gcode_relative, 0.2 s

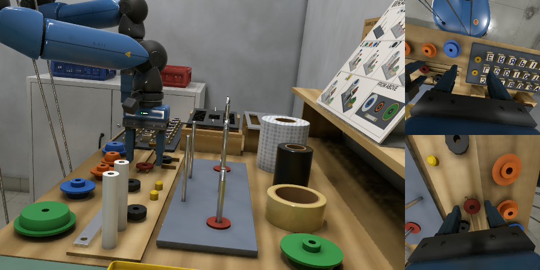R 360 -39 35, 0 0 -100, -100 1 0, 56. L 276 146 142, 1 0 -100, 0 100 0, 68. Base. Camera 525 -860 303, -5 97 -24, 99 7 8

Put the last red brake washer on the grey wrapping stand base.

T1 G91 G1 X0.2 Y-1.1 Z-5.8
